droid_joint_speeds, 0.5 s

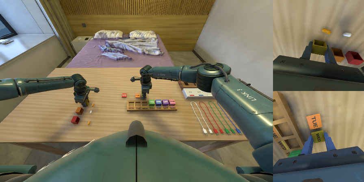R joints 81 9 -110 60 -87 67 -40, 544 -56 23, 0 1 -100, 100 1 0, 35. L joints 83 52 -112 89 75 -70 133, 472 355 20, 0 22 -98, -100 0 0, 35. Torso joints 383. Base. Head 0 48. Camera 108 0 549, 67 0 -74, 0 -100 0

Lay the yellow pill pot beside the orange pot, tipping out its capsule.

[0.02, 0.01, 0.01, 0.01, 0.01, 0.03, 0.00, 0.55, -0.10, 0.22, 0.17, -0.15, 0.40, 0.23, -0.53, 1.00, 0.000, 0.000, 0.000, 0.000, 0.00, 0.00]
